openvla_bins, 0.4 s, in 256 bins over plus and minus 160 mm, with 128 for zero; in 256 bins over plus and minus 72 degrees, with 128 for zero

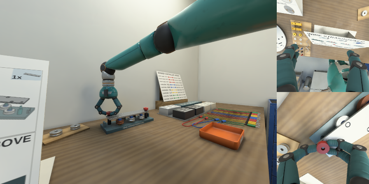R -149 119 469, 1 100 4, 100 -1 0, 19, tips 0 -20 128, 12 17 130, -12 15 130. L -464 -178 1, 0 100 4, 75 -2 66, 126, tips 0 75 145, 12 -74 147, -12 -74 147. Base. Head -41 2. Camera 199, 0 -100 -4

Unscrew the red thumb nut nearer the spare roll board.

128 128 129 127 48 125 9 128 126 129 128 129 128 128 130 128 128 128 128 128 128 128 255 128 128 128 128 128 128 128 128 128 128 128 128 128 128
